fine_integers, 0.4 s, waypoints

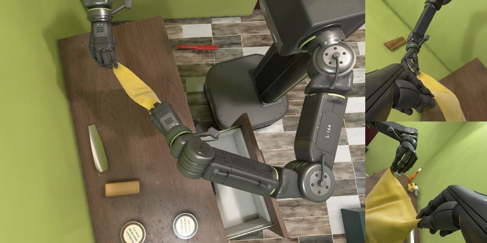R 626 29 1028, 8 47 -88, 15 87 48, 0, tips 12 37 105, 19 43 106, 3 41 106, -11 39 102, -24 39 92. L 524 198 1023, 14 -41 -90, -29 85 -44, 0, tips 12 -34 106, 16 -43 105, 4 -41 106, -11 -38 103, -24 -39 92. Camera 528 391 1719, -7 -21 -98, -96 27 1
62606,2923,102774,2578,29918,7586,0,1207,3673,10528,1924,4264,10572,328,4133,10643,-1081,3864,10227,-2351,3945,9195,52397,19846,102320,-4839,29527,-6798,0,1158,-3445,10579,1595,-4273,10545,394,-4091,10614,-1081,-3838,10256,-2355,-3949,9214

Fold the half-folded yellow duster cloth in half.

65057,-1642,106492,2585,29934,7578,0,1489,5619,9809,1604,3134,10062,393,3480,10302,-1078,3907,10222,-2345,3940,9195,54299,15434,105861,-5212,29395,-6739,56,1417,-5600,9790,1629,-3081,10067,417,-3500,10312,-1079,-3869,10253,-2347,-3946,9214
